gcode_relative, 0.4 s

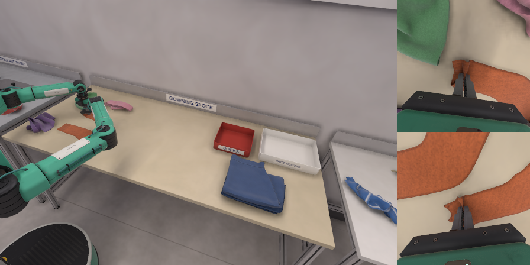R 677 60 15, 0 1 -100, 71 70 1, 3. L 755 309 15, 0 0 -100, 22 -98 0, 4. Base. Camera 12 -966 901, 70 35 -62, 49 -87 7

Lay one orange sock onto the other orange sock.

T1 G91 G1 X-4.1 Y-1.1 Z20.8 A0.0 B0.0 C0.0 S0.0
T2 G91 G1 X-4.1 Y-0.8 Z20.9 A0.0 B0.0 C0.0 S0.6
